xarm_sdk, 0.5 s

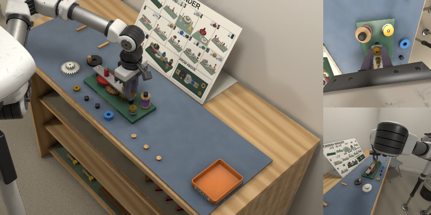R 639 -82 79, 0 0 -100, -100 -9 0, 22. Base. Camera -184 -929 1235, 53 45 -72, 69 -72 5
arm.set_servo_cartesian([638.6, -81.7, 79.4, 179.9, -0.1, -85.0])
arm.set_gripper_position(168)
base.move(0.0, 0.0, 0.0)

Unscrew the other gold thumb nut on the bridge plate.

arm.set_servo_cartesian([637.6, -81.6, 79.9, 179.9, -0.1, -85.4])
arm.set_gripper_position(261)
